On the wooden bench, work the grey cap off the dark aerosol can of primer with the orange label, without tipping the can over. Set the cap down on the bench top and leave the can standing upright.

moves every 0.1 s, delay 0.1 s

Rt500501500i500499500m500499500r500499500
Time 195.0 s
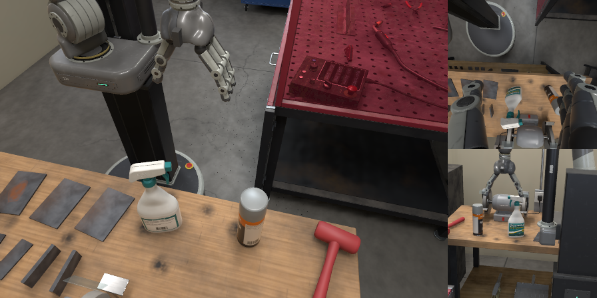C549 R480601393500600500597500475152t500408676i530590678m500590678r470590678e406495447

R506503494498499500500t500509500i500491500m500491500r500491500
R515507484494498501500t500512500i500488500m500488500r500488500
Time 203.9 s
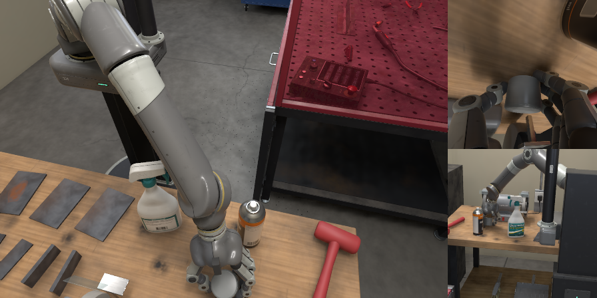C549 R499681300514594469599489510063t500459675i530528676m500545678r470533678e439554380

Rt500496500i500505500m500504500r500504500
Rt500487500i500521502m500511500r500518500
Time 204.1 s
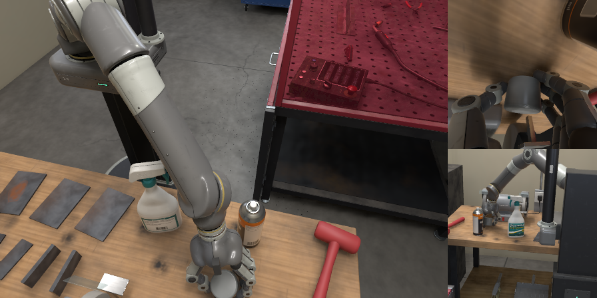C549 R499681300514594469599489510065t500458675i530529676m500546678r470534678e439554380

Rt500480500i500530501m500514500r500521500
Rt500479500i500531500m500509500r500517500
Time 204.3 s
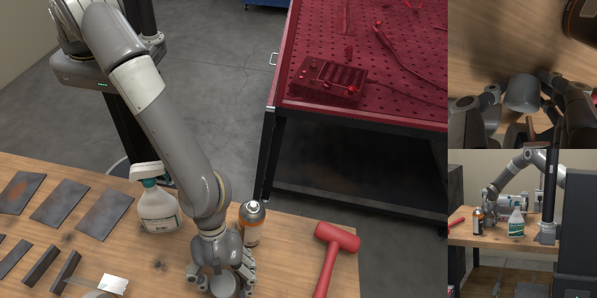C549 R499680300513594469599489510081t500451676i530545678m500554678r470547678e439554380

R499501500t500482500i500516500m500502500r500508500
Rt500487499i500501500m500497500
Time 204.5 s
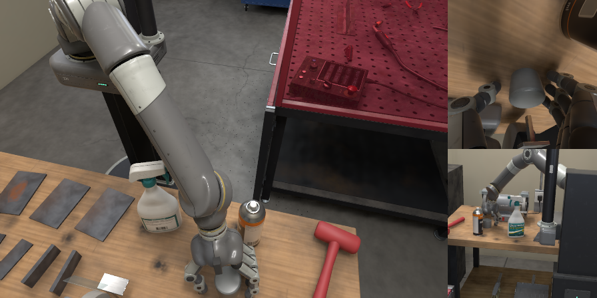C549 R499680300513594469599490511095t500440676i530561678m500558678r470554678e440554380

Rt500492499i500494500
Rt500496499i500494500
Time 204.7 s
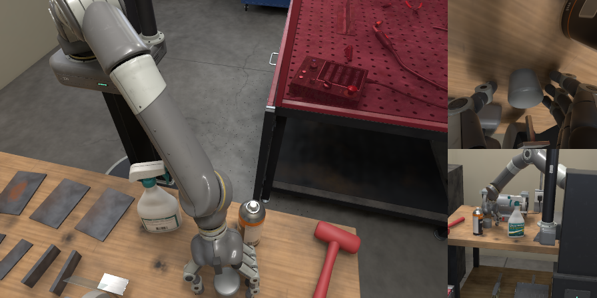C549 R499680300513594469599490511098t500435675i530558678m500556678r470555678e440554380

Rt500499500i500496500
Rt500502501m500499500
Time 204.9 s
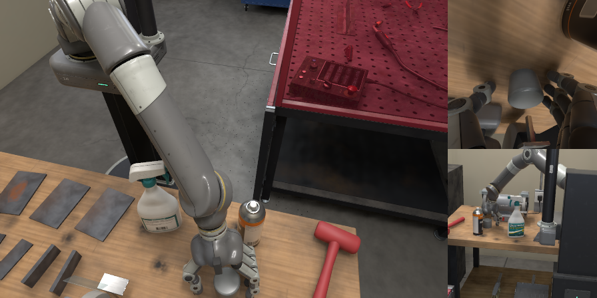C549 R499680300513594468599490510098t500434675i530555678m500555678r470555678e440554380

Rt500503501
Rt500505501
Rt500506501
Rt500507501
Rt500507500
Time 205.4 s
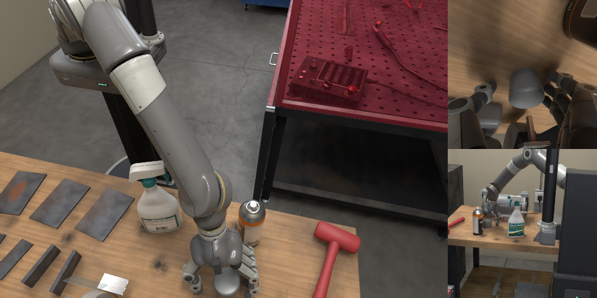C549 R498680300513594468599490510095t500437676i530555678m500555678r470555678e440554380

R501500500t500507500
R501491501t500507500
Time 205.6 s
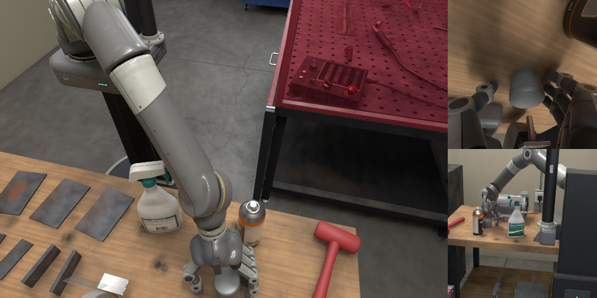C549 R498680300513594468599490510093t500439676i530555678m500555678r470555678e440554380

R500480501
R499466501t500502500
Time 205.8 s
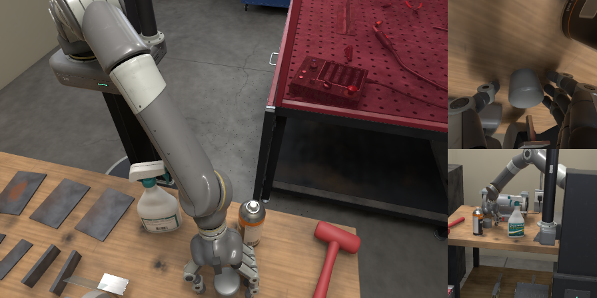C549 R499678300513594469599490510088t500443676i530555678m500555678r470555678e439551381

R499458501t500499500
R499452500
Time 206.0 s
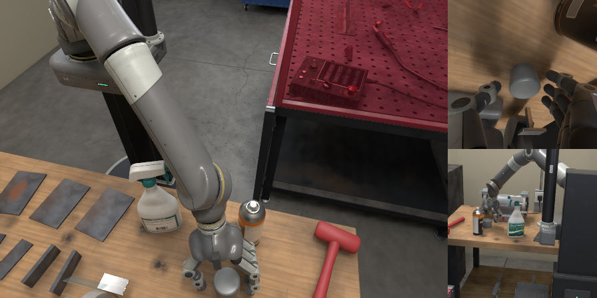C549 R499670300514594468599489511087t500445676i530555678m500555678r470555678e437545383

R498451502
R497450506
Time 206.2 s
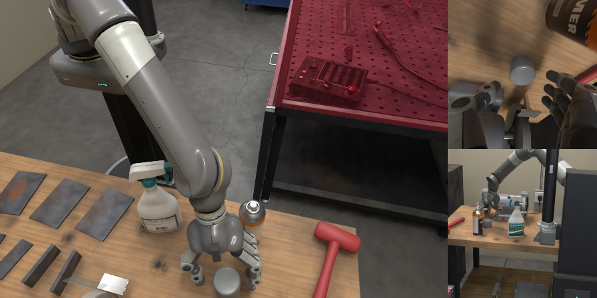C549 R498659301514594468599489511088t500444676i530555678m500555678r470555678e434539385

R497450510
R495452516
